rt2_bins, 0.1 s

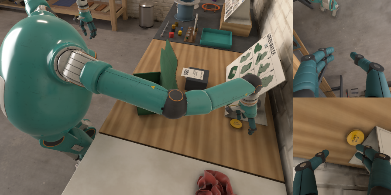R 585 -613 62, 24 -14 -96, 50 87 0, 67, tips 0 -43 146, 12 42 147, -12 42 147. L 293 341 144, 0 0 -100, -33 94 0, 40, tips 0 29 146, 12 -28 147, -12 -28 146. Base. Camera -82 -819 742, 41 59 -70, 82 -57 1

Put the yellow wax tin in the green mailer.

0 127 129 129 129 129 140 118 128 128 128 128 128 128 128 128 128 128 128 128 128 128 128 174 128 128 128 128 128 128 128 128 128 128 128 128
